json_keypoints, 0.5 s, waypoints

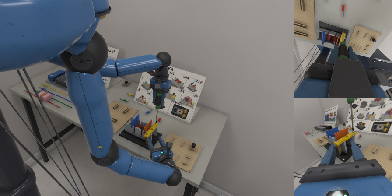R 410 -280 88, 67 74 -9, 74 -67 0, 50. L 534 -224 243, 0 1 -100, 10 -100 -1, 30. Base. Camera -264 -582 855, 73 39 -57, 50 -86 5
{"right": {"points": [329.6, -368.8, 98.5, 384.2, -256.9, 88.3, 435.7, -303.7, 88.2]}, "left": {"points": [534.0, -224.4, 362.8, 535.9, -248.8, 242.6, 531.2, -198.8, 242.9]}, "base": [0.0, 0.0, 0.000]}

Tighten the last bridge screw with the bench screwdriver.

{"right": {"points": [329.4, -368.4, 99.0, 384.3, -256.7, 88.6, 435.7, -303.6, 88.5]}, "left": {"points": [532.2, -221.9, 363.0, 549.9, -232.6, 243.0, 514.5, -212.6, 242.9]}, "base": [0.3, -0.5, 0.000]}
